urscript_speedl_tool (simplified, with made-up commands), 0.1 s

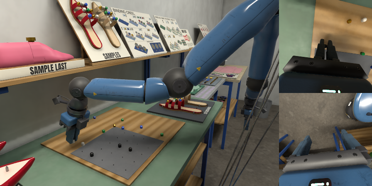R 744 597 1223, 0 100 0, -53 0 -85, 94. L -261 373 660, -29 94 18, 53 0 85, 12. Base. Camera 1243, 0 28 96, 100 0 0

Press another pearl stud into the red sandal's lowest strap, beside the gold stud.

right: speedl(in_tool([0.000, 0.000, 0.000, 0.00, 0.00, 0.00]), a=5)
right: rq_move(0)
left: speedl(in_tool([-0.023, 0.232, -0.035, -0.17, 0.00, 0.51]), a=5)
left: rq_move(255)
set_base([0.000, 0.000, 0.00])
